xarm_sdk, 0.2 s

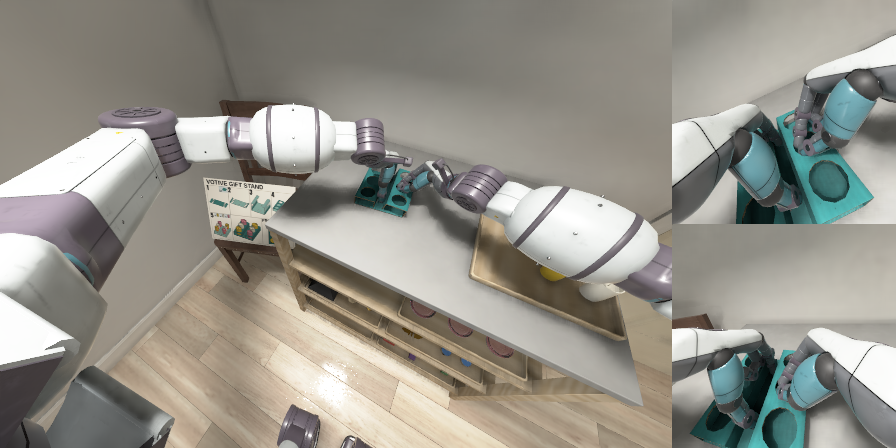R 786 32 880, 2 67 -75, 100 -3 0, 0, tips 21 51 152, 25 67 154, 9 54 88. L 786 80 862, -1 -14 -99, -100 4 0, 54, tips 22 -7 153, 21 -108 155, 9 -54 93. Base. Head 22 52. Camera 208 28 1376, 57 23 -79, 38 -93 0
right.set_servo_cartesian([785.6, 32.2, 879.8, -179.7, -41.8, 87.9])
right.set_gripper_position(0)
right.move_thumb(21.3, 50.7, 151.8)
right.move_index(24.9, 66.8, 153.6)
right.move_middle(8.9, 54.4, 87.8)
left.set_servo_cartesian([785.9, 80.1, 862.4, 179.8, -8.3, -92.1])
left.set_gripper_position(384)
left.move_thumb(22.5, -7.0, 153.4)
left.move_index(21.0, -108.2, 154.6)
left.move_middle(8.9, -54.3, 92.9)
base.move(0.0, 0.0, 0.0)
head.move(22.0, 52.1)

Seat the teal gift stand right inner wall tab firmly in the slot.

right.set_servo_cartesian([785.9, 37.7, 879.4, -179.8, -41.8, 88.0])
right.move_thumb(21.5, 46.2, 153.7)
right.move_index(23.9, 70.2, 155.5)
right.move_middle(8.9, 54.6, 92.8)
left.set_servo_cartesian([786.0, 80.0, 858.3, 179.9, -8.3, -92.2])
left.set_gripper_position(372)
left.move_thumb(21.7, -8.6, 153.5)
left.move_index(22.2, -107.4, 154.8)
left.move_middle(8.9, -54.3, 93.1)
base.move(0.0, 0.1, 0.0)
head.move(21.9, 52.0)
